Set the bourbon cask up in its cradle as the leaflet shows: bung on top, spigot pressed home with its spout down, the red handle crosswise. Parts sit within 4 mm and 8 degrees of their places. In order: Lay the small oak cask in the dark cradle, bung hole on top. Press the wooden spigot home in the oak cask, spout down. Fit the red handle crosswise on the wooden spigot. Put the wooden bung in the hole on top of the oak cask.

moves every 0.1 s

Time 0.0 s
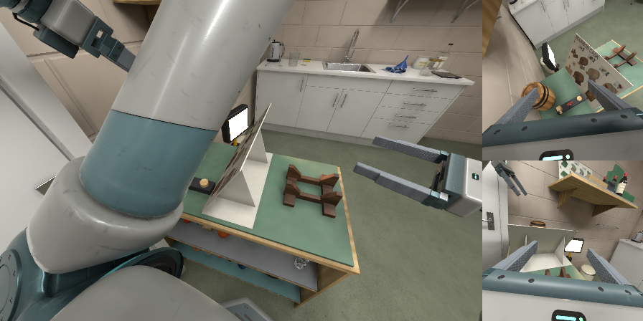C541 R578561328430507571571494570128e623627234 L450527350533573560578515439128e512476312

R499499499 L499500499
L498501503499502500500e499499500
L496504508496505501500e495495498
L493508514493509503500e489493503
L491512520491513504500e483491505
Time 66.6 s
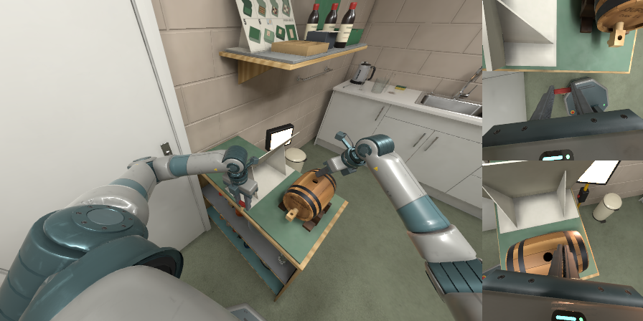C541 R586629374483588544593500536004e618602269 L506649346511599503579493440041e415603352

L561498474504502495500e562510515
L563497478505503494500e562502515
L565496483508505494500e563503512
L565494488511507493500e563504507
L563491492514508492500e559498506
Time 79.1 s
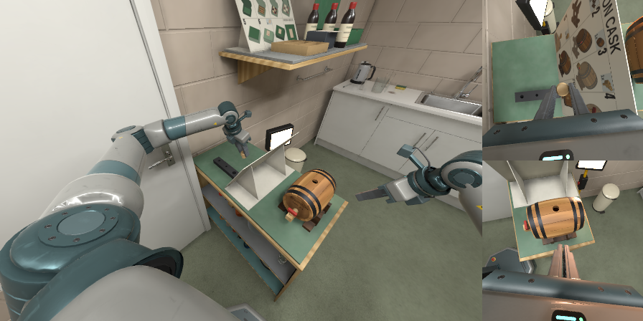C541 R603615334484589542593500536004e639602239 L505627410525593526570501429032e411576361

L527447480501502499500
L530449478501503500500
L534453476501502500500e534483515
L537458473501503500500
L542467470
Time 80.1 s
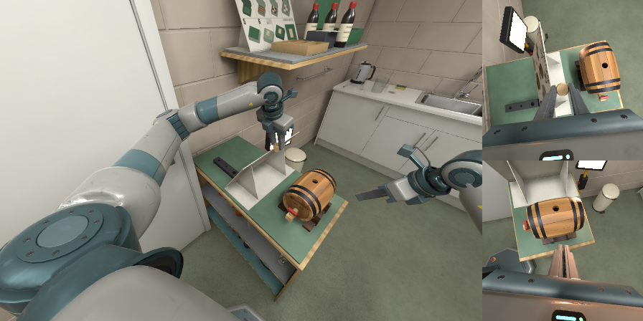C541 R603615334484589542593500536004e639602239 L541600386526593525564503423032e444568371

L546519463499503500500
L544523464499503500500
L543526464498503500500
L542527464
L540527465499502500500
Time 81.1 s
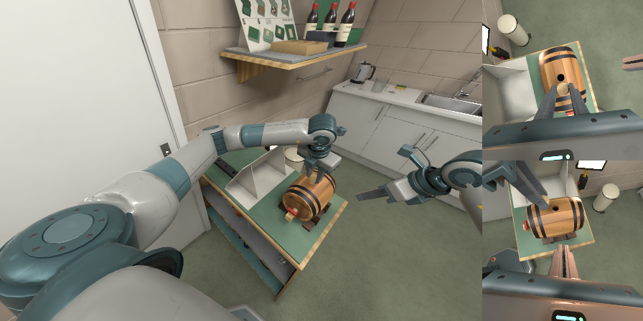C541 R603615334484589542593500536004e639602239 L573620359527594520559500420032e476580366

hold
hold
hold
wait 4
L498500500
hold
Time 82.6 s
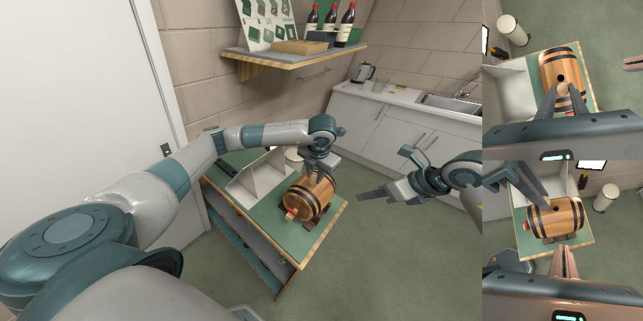C541 R603615334484589542593500536004e639602239 L574620360528594520559500420032e476580366

L517505516
L516506515
L510508510
L504508504
L500508500
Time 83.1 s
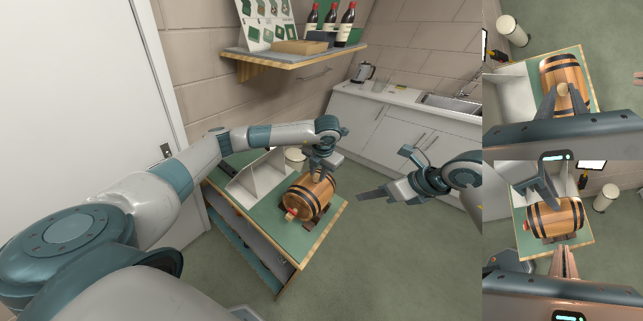C541 R603615334484589542593500536004e639602239 L580624365526594520559500420032e480581365

L498507499
R499499499 L499505499
hold
L499500500
hold
hold
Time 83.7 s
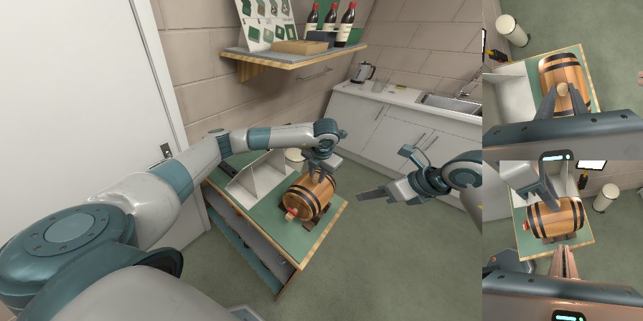C541 R603615334484589542593500536004e639602239 L580626366527594520559500420032e480582365

L499502499
L499506499
L499509499
L499508500
L499505500
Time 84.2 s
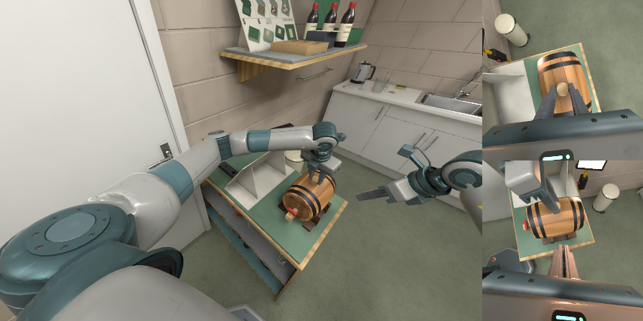C541 R603615334484589542593500536004e639602239 L580629365527594520559500420032e480583364

hold
hold
hold
L499499500500500500500
hold
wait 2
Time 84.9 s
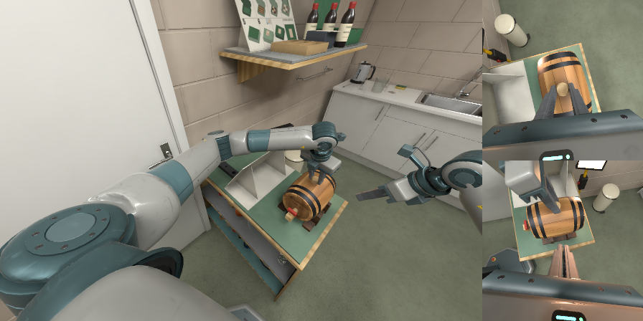C541 R603615334484589542593500536004e639602239 L580629366527594520559500419032e480584364

L499499499500500500530
hold
hold
hold
hold
L498495498
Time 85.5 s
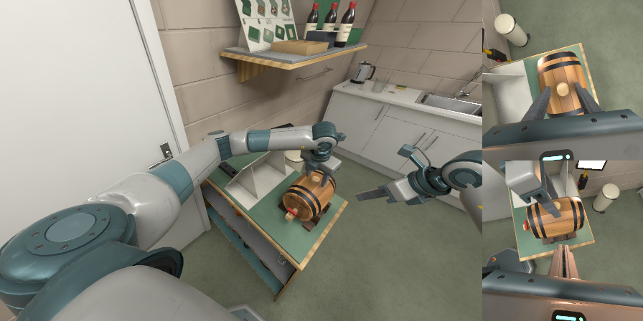C541 R603615334484589542593500536004e639602239 L580629366527594520559500420062e480584364

L497488497
L495480497
L495474497
L492471495
L488470493
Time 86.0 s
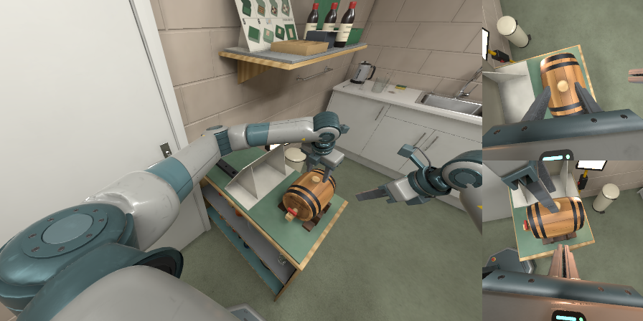C541 R603615334484589542593500536004e639602239 L578619364527594520559500419062e479579366

L478473488
L466478483
L459482479
L458484479e470484509
L465487482e475479508
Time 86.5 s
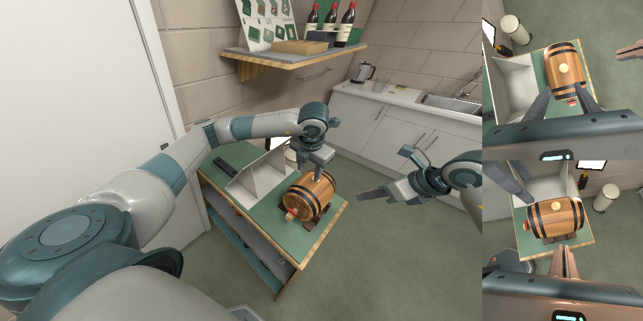C541 R603615334483589542593500536004e639602239 L563610357528594520559500420062e470575369

L475490487e484483505
L486495492e491496502
L494498496e498500500
hold
hold
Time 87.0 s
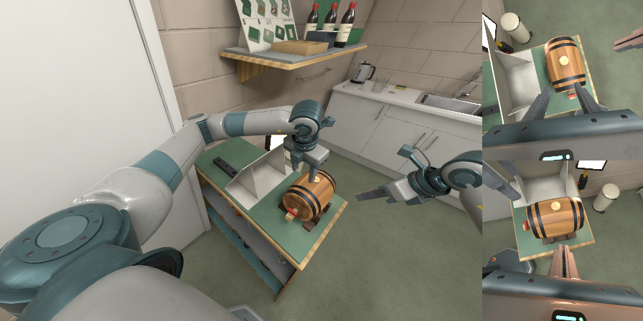C541 R603615334483589542593500536004e639602239 L558609354527594520559500420062e465571370

hold
hold
L499499499
hold
hold
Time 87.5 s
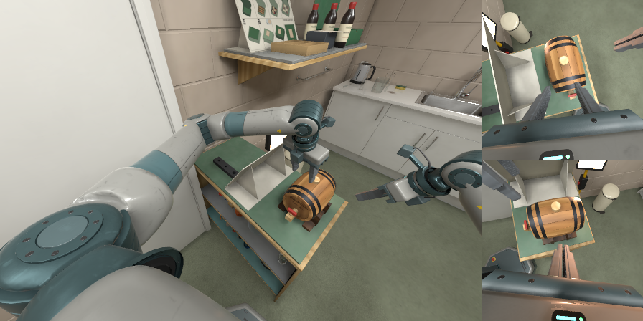C541 R603615334484589542593500536004e639602239 L558609354527594520559500420062e465571370

hold
hold
hold
hold
hold
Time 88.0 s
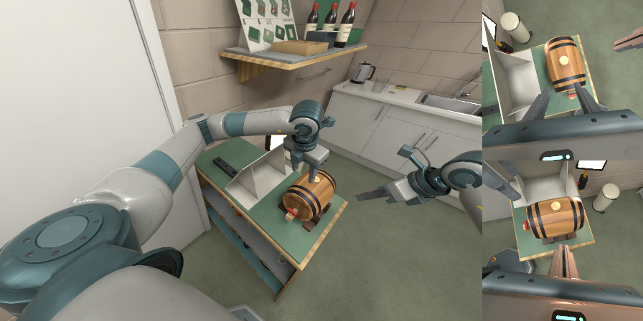C541 R603615334484589542593500536004e639602239 L558609354527594520559500420062e465571370

done
